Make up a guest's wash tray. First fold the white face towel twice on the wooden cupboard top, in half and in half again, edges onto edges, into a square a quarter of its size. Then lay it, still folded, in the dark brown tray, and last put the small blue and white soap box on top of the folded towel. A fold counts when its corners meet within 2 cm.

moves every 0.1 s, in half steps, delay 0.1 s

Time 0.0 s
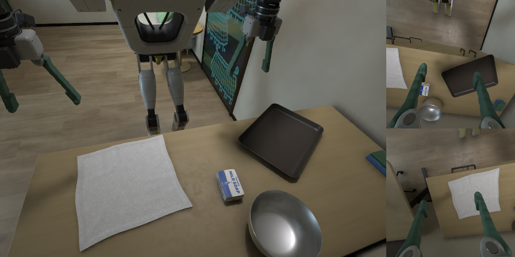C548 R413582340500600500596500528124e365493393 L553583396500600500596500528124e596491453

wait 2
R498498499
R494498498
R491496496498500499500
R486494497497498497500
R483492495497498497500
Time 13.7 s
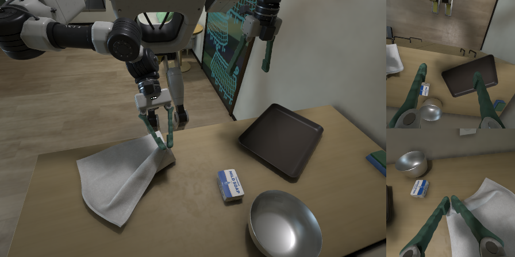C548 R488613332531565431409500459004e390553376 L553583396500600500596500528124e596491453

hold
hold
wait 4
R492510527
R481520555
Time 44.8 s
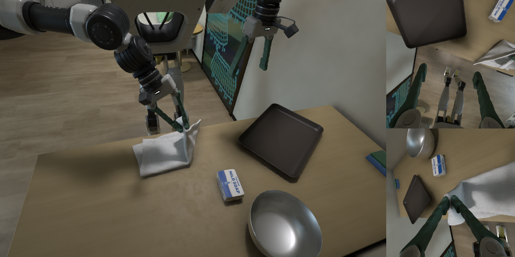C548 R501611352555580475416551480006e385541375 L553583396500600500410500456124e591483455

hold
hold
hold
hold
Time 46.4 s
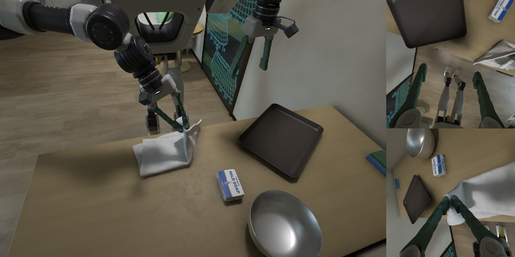C548 R501611352555580475416551480006e385541375 L553583396500600500410500456124e591483455

L473532498478520506470e551544511
L470536499474522507500e557554514
L470534499474522507461e552554514
L468536498475524509500
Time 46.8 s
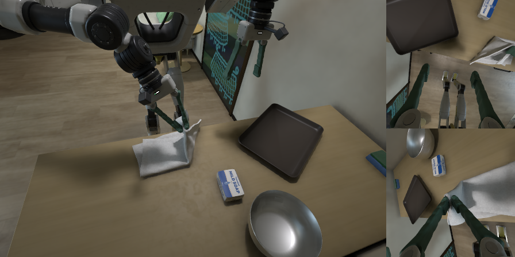C548 R501611352555580475416551480006e385541375 L548588396496599488406492467105e599491457

L465534495475524509473
L467534498475522509500
L468534500475522509480
L468534500475524509500
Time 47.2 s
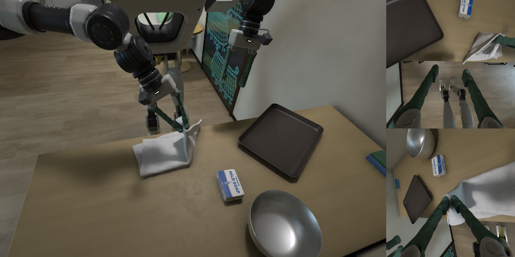C548 R501611352555580475416551480006e385541375 L541596395486595471403482487064e608501460

L468536498475524509500
L468536498475522509500
L468534498475522509500
L468534498473522509500
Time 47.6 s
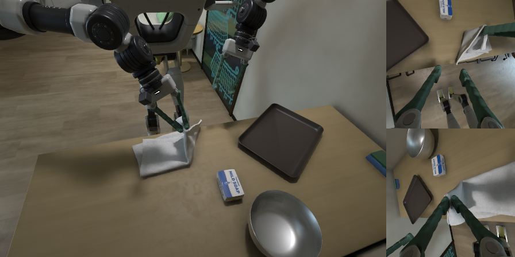C548 R501611352555580475416551480006e385541375 L533604395473586457404475508051e615512463

L469536497473522509497e529566524
L471540493476522508500e524568520
L473544487477520508494
L475550482480518507500
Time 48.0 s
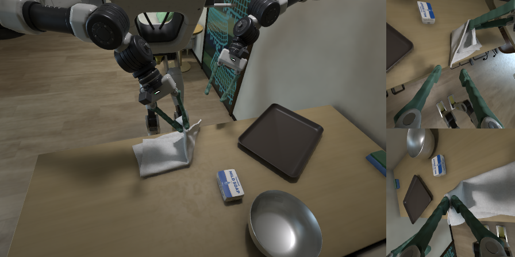C548 R501611352555580475416551480006e385541375 L526612394461575447408473530049e621527466

L476550478480518507500
L478546479482516508500
L483540483484514507500
L489524489490508503500
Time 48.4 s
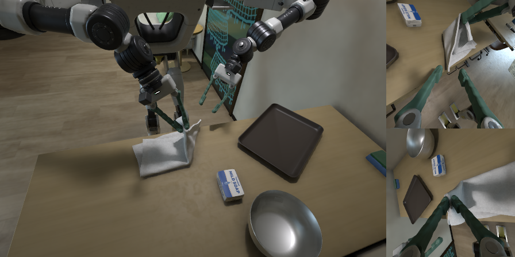C548 R501611352555580475416551480006e385541375 L521622390450565443415473545045e623543468

hold
hold
hold
hold
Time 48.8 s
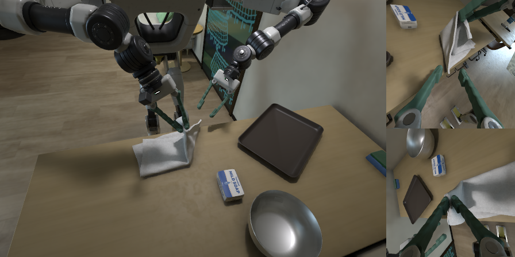C548 R501611352555580475416551480006e385541375 L519625388447562442417474549045e623547468

hold
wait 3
L490514487500502500496
L480526475500502500492
L476532469e477518461
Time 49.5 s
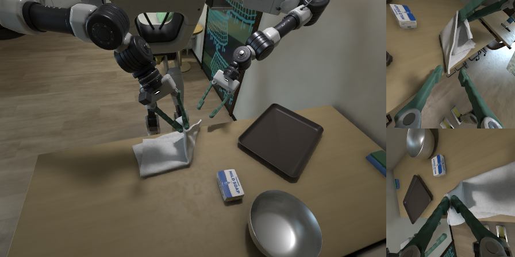C548 R501611352555580475416551480006e385541375 L519627387447562443417474549045e622548467

L476530469e476518463
L479530472e478518468
R500500500 L482524476e480516473
L490514487e489510485
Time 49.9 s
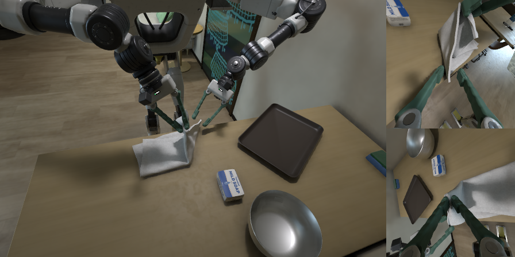C548 R501611352555580475416551480006e385541375 L513633381446562443417474550037e616552459

L497504497e497504497
hold
L502498501500500500464
L500500500
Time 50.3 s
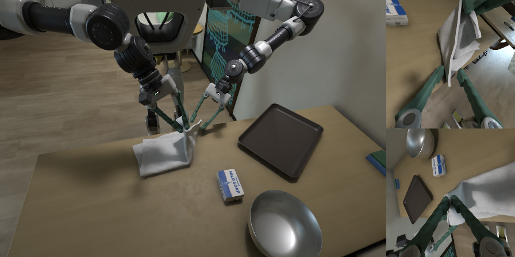C548 R501611352555580475416551480006e385541375 L512635379446562443417474550037e615553457

hold
hold
hold
hold
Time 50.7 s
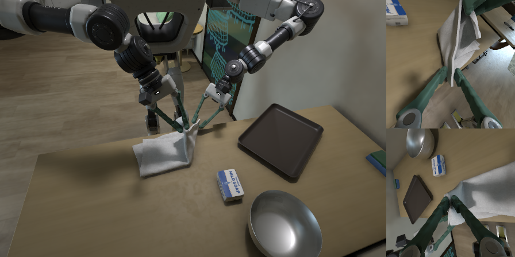C548 R501611352555580475416551480006e385541375 L512635379446562443417474550012e615553457

hold
hold
hold
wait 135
R497496501497496501500 L503492499499502497500
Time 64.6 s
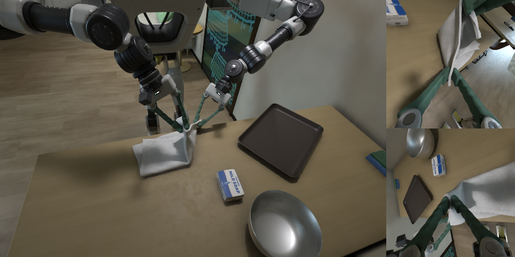C548 R501611352555580475416551480006e385541375 L512635379446562443417474550003e615553457

R493490502495490502500 L503484497500504496500
R489484502492486503500 L501476496498506493500
R486478503489482506500 L501470496499508491500
R483474504488476508500 L505460493499512487500
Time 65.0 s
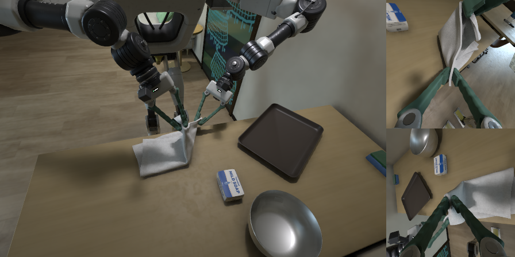C548 R499609352555580476417548471006e383540375 L512631379447564444418478553003e615550456

R481470503486472509500 L506454491500514485500e493442484
R481466503484470509500 L506450491498514484500e492440486
R479466505486468509500 L506450491498514484500e490440487
R479466505486470509500 L506450491498514484500
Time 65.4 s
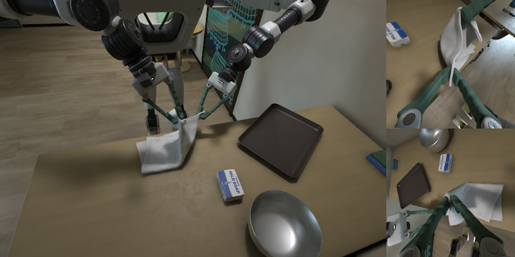C548 R495602353554581478423537448006e380534376 L514621377449568448422488561003e614539454

R480466503484470509500 L507452492498514482500
R481468503483470511500 L507452492500514483500
R481468503485470511500 L506450490500514485500
R480468503486470509500 L506450490498514484500
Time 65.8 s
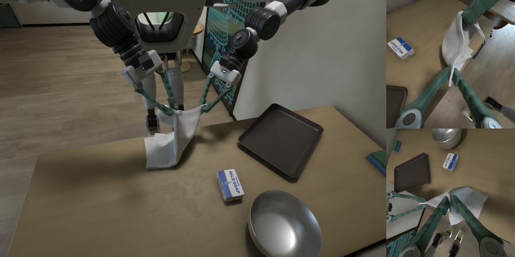C548 R490595354552583481435524428006e377527377 L515610375452574453428498569003e611527452

R479468505484470509500 L506450491498514484500
R479466505484470509500e487464510 L506450491498514484500e482444497
R480466503484470509500 L507452492498514484500
R480468503485470511500 L507452492498514484500
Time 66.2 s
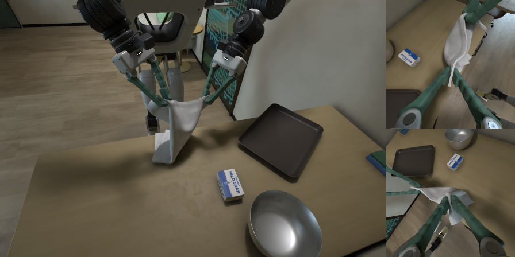C548 R486587355551584482453510412006e374520379 L517599373456578456436508577003e608516451

R481468505485470511500 L506450491498512484500
R481468503484470509500 L505450493498512484500
R480466503484470509500 L503452499498514482500
R479466505485470511500 L504452501498514482500
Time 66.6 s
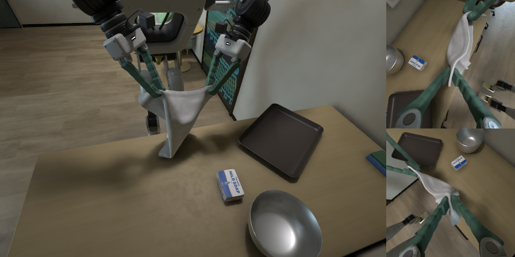C548 R481580356549586483474496403006e372514381 L518588371461582458446517582003e604506451

R479466505485470511500 L504450501498514484500e476450506
R481468503484470509500 L504450501500514485500e476450508
R481468503484470509500 L504450501500514485500e474454507
R483468504486470509500 L502450501498514484500
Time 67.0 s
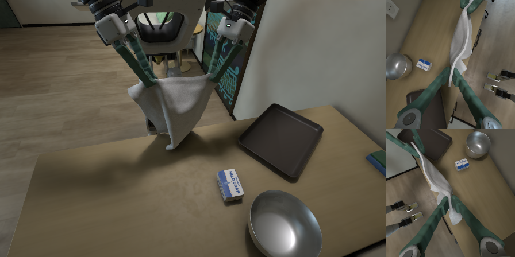C548 R477573357546587483498482402006e370508384 L519577372467586461457524587003e598495452

R489468506486472509500 L504450500498514484500e478470502
R494472509486474509500 L504458500497512486500e486486497
R498476506488478508500 L504468500498510489500e491496494
R499484504491484505500 L502476501499506491500e491498494
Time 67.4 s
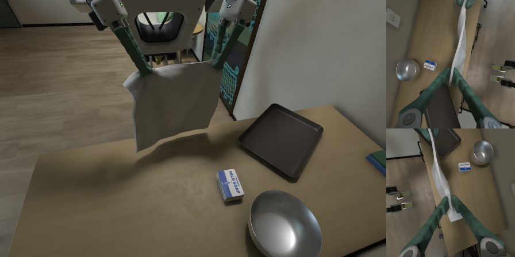C548 R474566358543589483520472406006e370502386 L519567372473588462469530590003e594489453

R499490502494490504500 L500482500500504494500e493498495
Le497500497
R500498500500498500500 L500498500
hold
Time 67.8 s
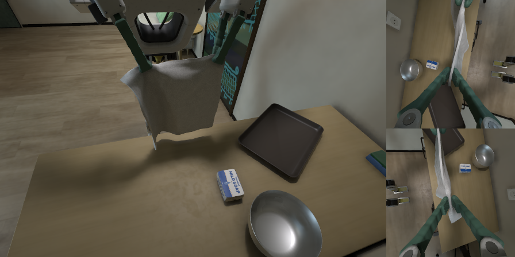C548 R474564359542589483527469409006e371499387 L520564372475589463473531591003e593489452

hold
hold
hold
hold
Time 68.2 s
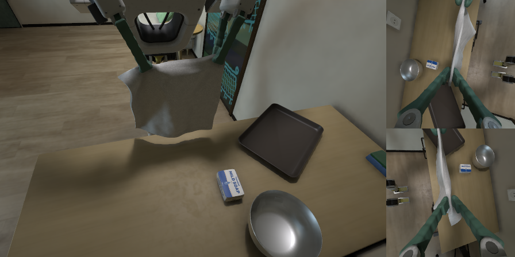C548 R474564359542589483527470409006e370500387 L520564372475589462473531591003e593489452

hold
hold
hold
hold
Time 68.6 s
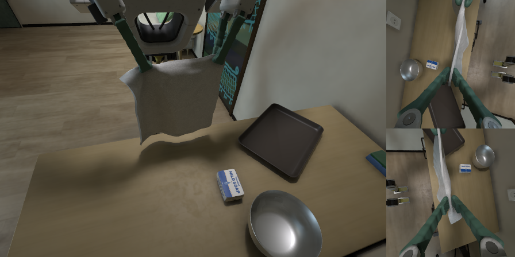C548 R474564359542589483527470409006e370500387 L520564372475589462473531591003e593489452

hold
hold
hold
hold
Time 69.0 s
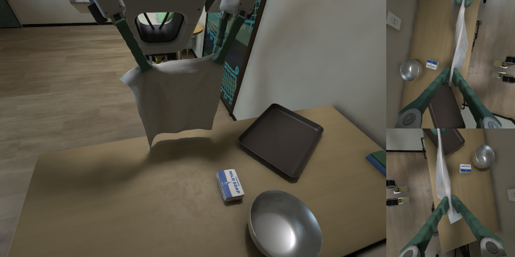C548 R474564359542589483527470409006e370500387 L520564372475589462473531591003e593489452

hold
hold
hold
hold
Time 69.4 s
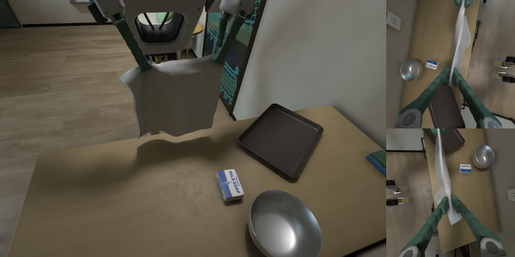C548 R474564359542589483527470409006e370500387 L520564372475589462473531591003e593489452

hold
hold
hold
hold
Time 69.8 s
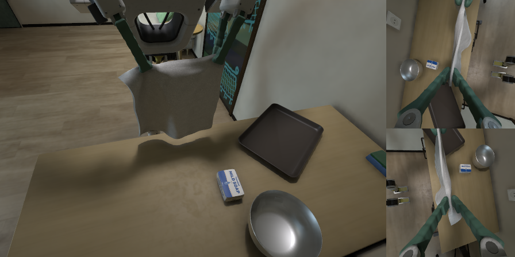C548 R474564359542589483527470409006e370500387 L520564372475589462473531591003e593489452

hold
hold
hold
hold
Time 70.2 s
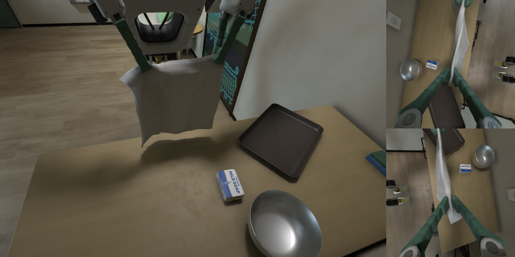C548 R474564359542589483527470409006e370500387 L520564372475589462473531591003e593489452

hold
hold
hold
hold
